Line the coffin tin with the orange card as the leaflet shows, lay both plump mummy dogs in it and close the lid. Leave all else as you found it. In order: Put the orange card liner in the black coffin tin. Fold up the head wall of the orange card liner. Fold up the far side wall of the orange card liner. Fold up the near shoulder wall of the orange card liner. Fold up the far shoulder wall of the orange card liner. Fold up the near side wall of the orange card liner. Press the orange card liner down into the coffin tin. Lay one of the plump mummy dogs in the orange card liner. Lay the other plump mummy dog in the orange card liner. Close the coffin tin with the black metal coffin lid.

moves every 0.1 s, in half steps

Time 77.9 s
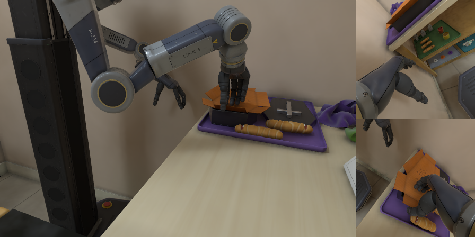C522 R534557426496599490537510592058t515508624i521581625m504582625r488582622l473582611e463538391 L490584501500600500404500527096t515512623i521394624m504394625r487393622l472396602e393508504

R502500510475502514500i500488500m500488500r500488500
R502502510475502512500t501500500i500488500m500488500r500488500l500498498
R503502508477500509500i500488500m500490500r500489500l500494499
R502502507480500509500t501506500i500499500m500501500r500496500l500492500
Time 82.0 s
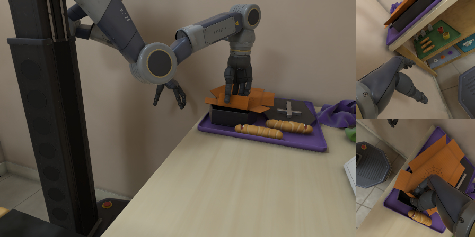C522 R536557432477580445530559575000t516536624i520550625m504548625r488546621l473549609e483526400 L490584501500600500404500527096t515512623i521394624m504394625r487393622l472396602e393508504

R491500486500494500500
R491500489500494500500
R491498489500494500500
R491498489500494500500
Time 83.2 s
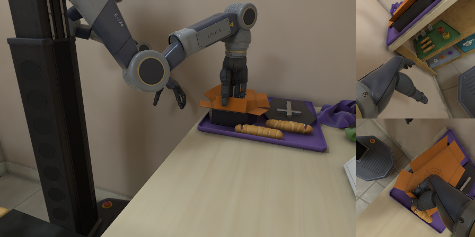C522 R533557425485580443519559578000t516536624i520550625m504548625r488546621l473549609e480529396 L490584501500600500404500527096t515512623i521394624m504394625r487393622l472396602e393508504

hold
hold
R497496497t500509497i500494498m500497499
R497496494t500503499i500498499m500499499
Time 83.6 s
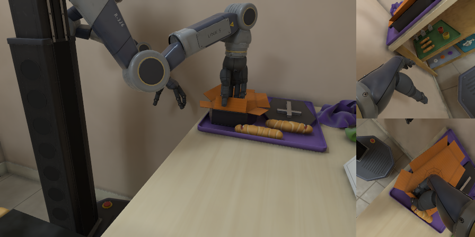C522 R533557424485580443519560578000t516536624i520550625m504548625r488546621l473549609e480529396 L490584501500600500404500527096t515512623i521394624m504394625r487393622l472396602e393508504

R496496493t500499500i500501500m500501500r500501500l500501500
R496496493t500498500i500502500m500502500r500503500l500503500
R497494494t500497500i500503500m500504500r500504500l500504500
R497494494t500496500i500504500m500505500r500505500l500505500
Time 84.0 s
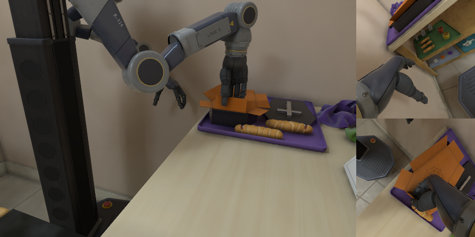C522 R532556423485580442519560578004t515533624i520553625m504551625r488549621l473552609e479529395 L490584501500600500404500527096t515512623i521394624m504394625r487393622l472396602e393508504

R497494494t500487500i500516500m500517500r500519501l500515500
R497494494t500483500i500517500m500520500r500524501l500521500
R497494494t500486500i500517500m500515500l500515500
R497496494t500494500m500511500l501509500
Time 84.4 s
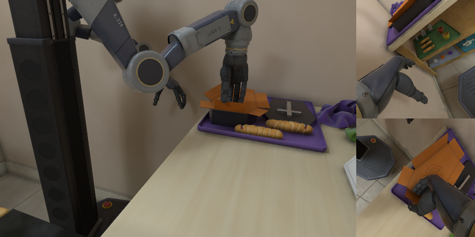C522 R532555422485580443519559578037t515517624i520570625m504568625r488572622l473571610e480529395 L490584501500600500404500527096t515512623i521394624m504394625r487393622l472396602e393508504

R497498494t500502500m500508501l500505500
R497496497i501503500m500508500
R500494506503500497500m500506500
R504490515507502496500m500505500
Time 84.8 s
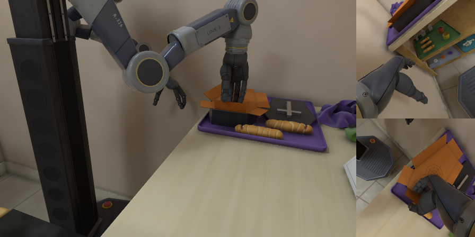C522 R533554423485582444520558579040t515520624i521574625m504576625r488573622l473575610e479529395 L490584501500600500404500527096t515512623i521394624m504394625r487393622l472396602e393508504

R506488520508504497500m500500501
R506486520508504497500i500499500m500497500
R506488520510504496500m500497500
R504488518510504496500m500498500
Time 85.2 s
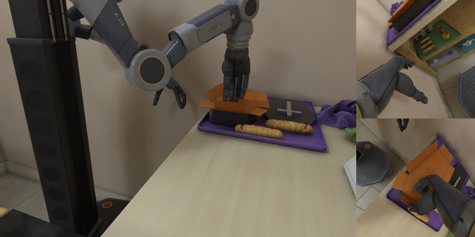C522 R535551427486586450524552582038t516520624i521573625m504574625r488573622l473575610e481528396 L490584501500600500404500527096t515512623i521394624m504394625r487393622l472396602e393508504

R502492510
hold
hold
R507492504503514500500
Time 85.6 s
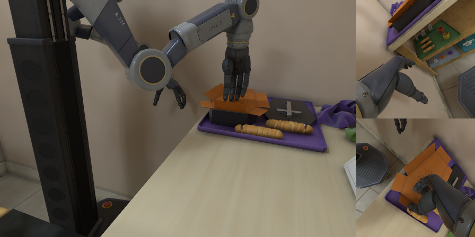C522 R535551428485586452526550582038t516520624i521573625m504574625r488573622l473575610e481528397 L490584501500600500404500527096t515512623i521394624m504394625r487393622l472396602e393508504

R516486510504528499500
R520482511504534496500
R520484511504534496500
R520484511506534497500
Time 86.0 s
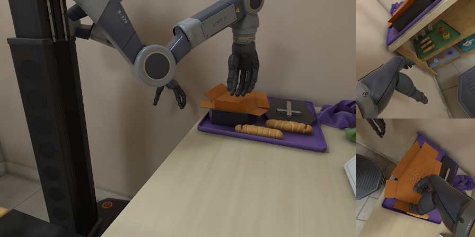C522 R539547431476588460547547575038t516520624i521573625m504574625r488573622l473575610e483526399 L490584501500600500404500527096t515512623i521394624m504394625r487393622l472396602e393508504

R520484511504532499500
R519484510503532497500
R519484510504534496500
R519484510506534497500
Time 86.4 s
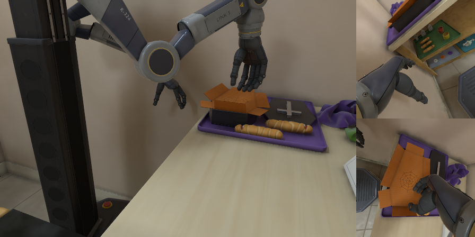C522 R544544434468590470565544562038t516520624i521573625m504574625r488573622l473575610e485524401 L490584501500600500404500527096t515512623i521394624m504394625r487393622l472396602e393508504

R520486511504532499500
R524496512501532499500
R530506512500534500500
R533508515500532500500
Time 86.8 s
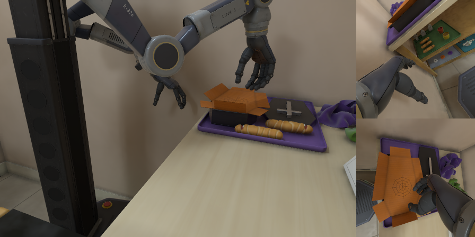C522 R550544437462590480579543544038t516520624i521573625m504574625r488573622l473575610e488521404 L490584501500600500404500527096t515512623i521394624m504394625r487393622l472396602e393508504

R531510514500532500500
R530510512500534500500
R530508512500534500500
R530506515500532500500
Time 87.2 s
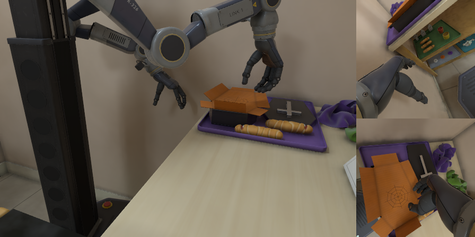C522 R557546441457590490587544523038t516520624i521573625m504574625r488573622l473575610e491517407 L490584501500600500404500527096t515512623i521394624m504394625r487393622l472396602e393508504

R530508515499532501500
R531508514499534501500
R531506514500534500500
R530508512500534500500
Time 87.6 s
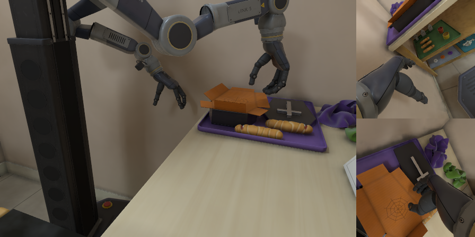C522 R564548445455589501589545500038t516520624i521573625m504574625r488573622l473575610e495510411 L490584501500600500404500527096t515512623i521394624m504394625r487393622l472396602e393507504

R528508514500532500500
R531508514500532500500
R530508512500532500500
R518512507501520501500
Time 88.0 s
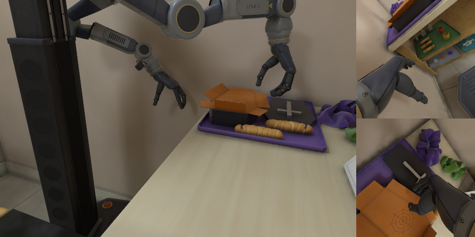C522 R571551448455588511586547479038t516520624i521573625m504574625r488573622l473575610e499501415 L490584501500600500404500527096t515512623i521394624m504394625r487393622l472396602e393507504

R507518501500506503500
R504520499500500503500
R503516497501500501500
R499514499501500501500
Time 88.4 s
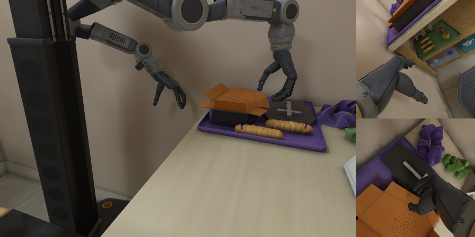C522 R572555448453587512585549479038t516520624i521573625m504574625r488573622l473575610e501496416 L490584501500600500404500527096t515512623i521394624m504394625r487393622l472396602e393507504

R496514499
R494512500
R496512499
R496512499
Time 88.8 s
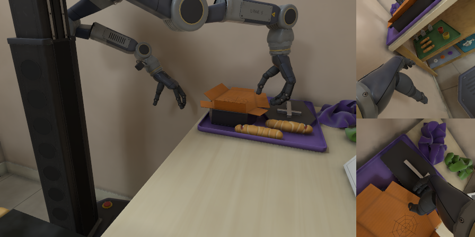C522 R571558449452587512584549479038t516520624i521573625m504574625r488573622l473575610e501496416 L490584501500600500404500527096t515512623i521394624m504394625r487393622l472396602e393507504

R496512499
R492508500
R490502502
R487502502
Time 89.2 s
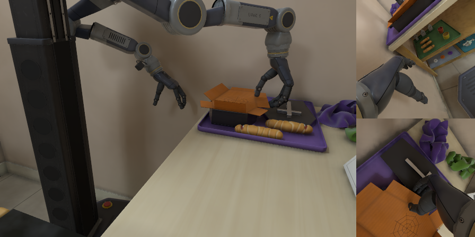C522 R570560449452587512585549479038t516520624i521573625m504574625r488573622l473575610e500499416 L490584501500600500404500527096t515512623i521394624m504394625r487393622l472396602e393507504

R487502502
R489500500
R489500500
R489502500
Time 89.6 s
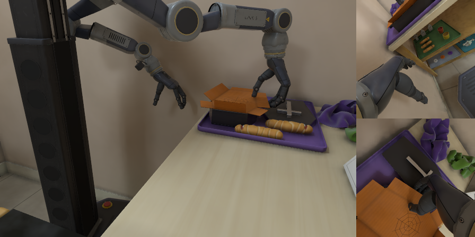C522 R568560449452587512585549479038t516520624i521573625m504574625r488573622l473575610e499502415 L490584501500600500404500527096t515512623i521394624m504394625r487393622l472396602e393507504

R489504500
R492500500
hold
hold
hold
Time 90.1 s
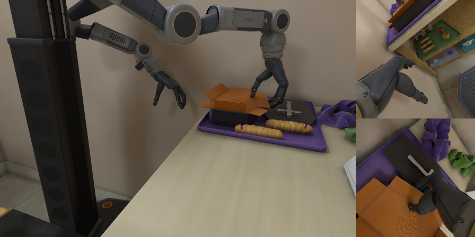C522 R567561450452587512585549479038t516520624i521573625m504574625r488573622l473575610e498504415 L490584501500600500404500527096t515512623i521394624m504394625r487393622l472396602e393507504

R496496499497500489500t499504500i500496500m500495500r500495500l500497500
R492494500493500476500
R487494502493500470500i500496500m500495500r500495500l500496500
R489492500493500468500t500503500i500496500m500495500r500496500l500496500
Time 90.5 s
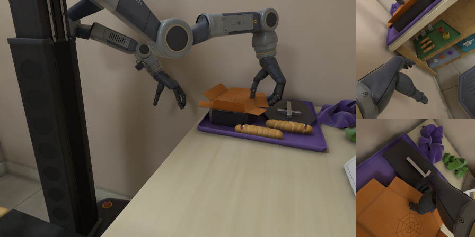C522 R566560450466594508591535477030t515523624i521569625m504569625r488569622l472573610e492514414 L490584501500600500404500527096t515512623i521394624m504394625r487393622l472396602e393507504

R493492499493500468500t500504500i500496500r500499500l500496500
R494492500493500468500i500499500l500496500
R494492500493500468500t500505500i500502500
R493494502493500468500i500498500r500498499l500494500
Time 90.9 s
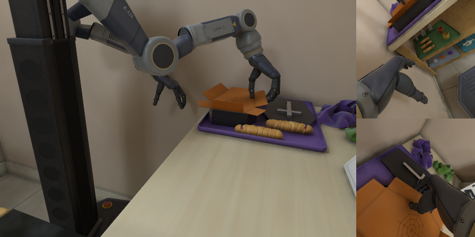C522 R566558450489599503596511476027t515525624i521568625m504565625r488569622l472568610e483523410 L490584501500600500404500527096t515512623i521394624m504394625r487393622l472396602e393508504

R492496500491500469500t501509498i500495499m500498499
R493498499491500469500t502513496i499491498m500496498r500497499
R493498499491500469500
R493496502493500470500t501509497i499493498m500496499l500498499
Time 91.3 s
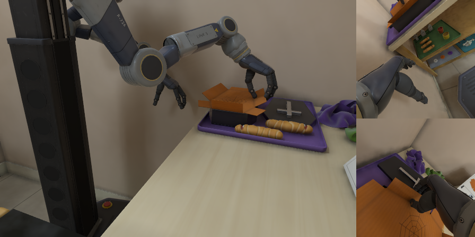C522 R566557450513599497596487476015t516533622i521564625m504563624r488567621l472563610e476530407 L490584501500600500404500527096t515512623i521394624m504394625r487393622l472396602e393508504

R494496500496500482500i500494499
R497498500498500493500t500506499r500499500
hold
R499502499t500502500m500499500
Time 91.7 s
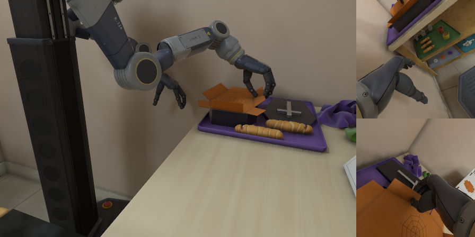C522 R566557450521598495595479476011t516536622i521562625m504561624r488566621l472562609e474531406 L490584501500600500404500527096t515512623i521394624m504394625r487393622l472396602e393508504

Rt500500501i500498500
Rt500498501i500499500m500500501l500501500
Rt500499500i500498499m500499500
R497496497499500496500t501506498i500494498m500497499r500499500
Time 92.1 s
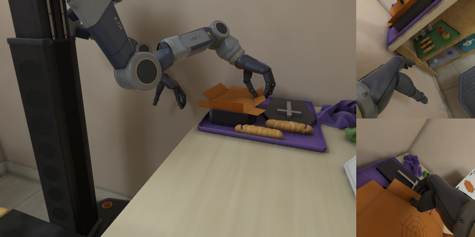C522 R566557450521598495595479476012t515535622i521563625m504561625r488566621l472562609e474531406 L490584501500600500404500527096t515512623i521394624m504394625r487393622l472396602e393508504

R496492499498498493500t502513495i500490497m500495498r500498499l501500500
R490490502498498490500
R484492502497500486500t501513496i499491498m500496499r500498500
R482496502497500483500i499492498m500496499r500499500
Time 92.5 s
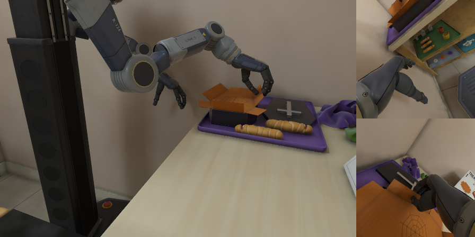C522 R564555450528596493593472477002t516541620i521558624m504558624r488564621l473562609e471533405 L490584501500600500404500527096t515512623i521394624m504394625r487393622l472396602e393508504

R482498502496500482500m500495499
R483500503494500477500i500492497m500494498r500499500
R486502503494500475500t501508497i500492497
R489504503494500472500m501494498
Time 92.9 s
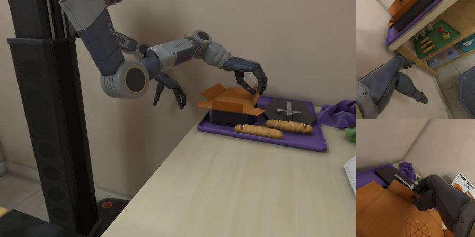C522 R562555451543590490587456479000t516543621i521556624m504556624r488563621l473562609e466536403 L490584501500600500404500527096t515512623i521394624m504394625r487393622l472396602e393508504

R489504503493500473500r500499500
R490506502494500475500
R492506503495500476500i499492498r500499500
R493506502494500477500
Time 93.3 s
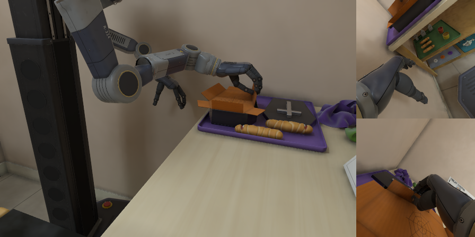C522 R561555451557581486578441481000t516543620i521556624m505556624r488562621l473562609e462538401 L490584501500600500404500527096t515512623i521394624m504394625r487393622l472396602e393508504

R493508502494500480500
R494506500497500489500
Rt501509497m500494497r500499500
hold
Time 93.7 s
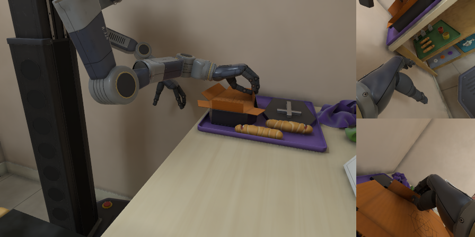C522 R560555452566573484571432483000t516543620i520556624m505556624r488561621l473562609e460538400 L490584501500600500404500527096t515512623i521394624m504394625r487393622l472396602e393508504

Ri500491497
hold
hold
hold
Rt501509497m500493497r500499500
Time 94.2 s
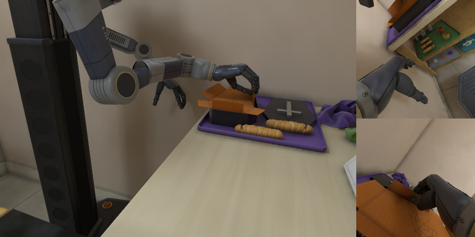C522 R559555452566573484571432483000t516543621i521555625m504556624r488561621l473562609e460538400 L490584501500600500404500527096t515512623i521394624m504394625r487393622l472396602e393508504

R501504499500500497500t502517493i499487494m500490496r500498499
R500504497498500493500t503522490i499484493m500489495r500497499
R497504497497502489500t503522489i499483492m501489494
R497504497497502489500t504522489i500483492m501488494
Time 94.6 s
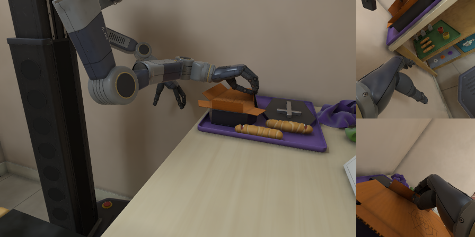C522 R559555452569571484569429484000t515545621i519555624m503555625r488559620l473562609e460539400 L490584501500600500404500527096t515512623i521394624m504394625r487393622l472396602e393508504

R497504497497500489500i501482492
R497502497497500489500
R497502497498500490500
hold
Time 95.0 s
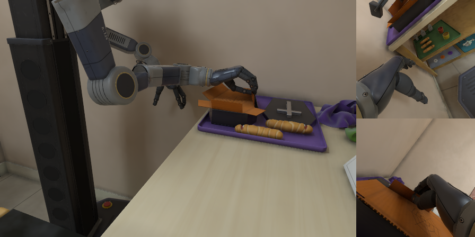C522 R559555452575563482562423485000t515545621i519555624m503555625r488558620l473562609e460539399 L490584501500600500404500527096t515512623i521394624m504394625r487393622l472396602e393508504

hold
hold
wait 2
R503500503
R506500508t503521489m501487493r500499500
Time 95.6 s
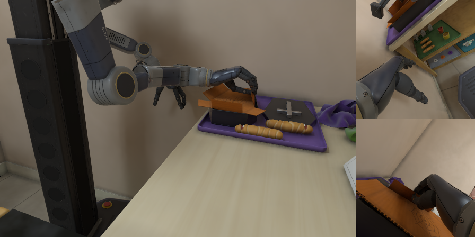C522 R559555452575563482561422485000t515545621i519555624m503555625r488558620l473562609e460539399 L490584501500600500404500527096t515512623i521394624m504394625r487393622l472396602e393508504

R507498510500498500500
R507498510
R506498508500498500500
R504498510r501498500
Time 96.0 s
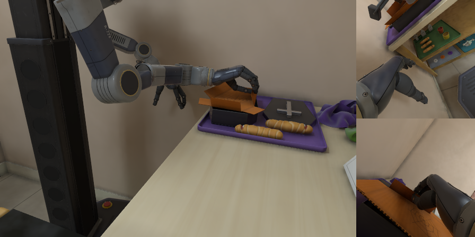C522 R561555454575563483562423486000t515545621i519555625m501553624r487557620l473562609e462538401 L490584501500600500404500527096t515512623i521394624m504394625r487393622l472396602e393508504

R503498511500496497500
R503498511
R504498510500498500500
R504498513500498500500
